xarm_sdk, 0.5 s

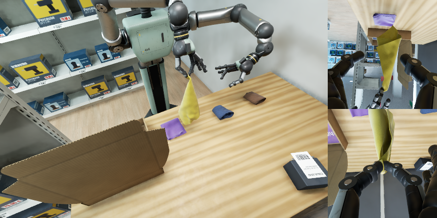R 576 23 402, 34 0 -94, 0 100 0, 0, tips 0 -7 145, 23 78 145, 0 6 148, -23 78 145. L 560 281 251, 0 -82 -57, 100 0 0, 59, tips 0 39 145, 23 -103 129, 0 -38 147, -23 -103 129. Base. Camera 1082 -229 805, -65 15 -74, 35 93 -12
right.set_servo_cartesian([576.0, 23.4, 402.3, -179.7, 19.7, -179.7])
right.set_gripper_position(0)
right.move_thumb(0.0, -6.8, 145.4)
right.move_index(23.0, 77.9, 144.8)
right.move_middle(0.0, 5.8, 147.6)
right.move_ring(-23.0, 77.7, 145.2)
left.set_servo_cartesian([559.7, 280.8, 250.8, 179.8, 55.0, 89.9])
left.set_gripper_position(400)
left.move_thumb(0.0, 39.2, 144.8)
left.move_index(23.0, -102.9, 128.9)
left.move_middle(0.0, -37.9, 146.7)
left.move_ring(-23.0, -102.9, 128.9)
base.move(0.0, 0.0, 0.0)

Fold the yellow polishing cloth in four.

right.set_servo_cartesian([576.6, 23.7, 403.1, -179.9, 19.9, -191.7])
right.move_thumb(0.0, 5.9, 140.1)
right.move_index(23.0, 77.8, 144.5)
right.move_middle(0.0, -13.2, 138.0)
right.move_ring(-23.0, 78.3, 144.8)
left.set_servo_cartesian([559.4, 280.9, 251.0, 179.7, 55.1, 89.9])
left.set_gripper_position(405)
left.move_thumb(0.0, 39.6, 144.8)
left.move_index(23.0, -102.9, 129.1)
left.move_middle(0.0, -38.2, 146.7)
left.move_ring(-23.0, -102.9, 129.1)
base.move(0.1, 0.2, 0.0)
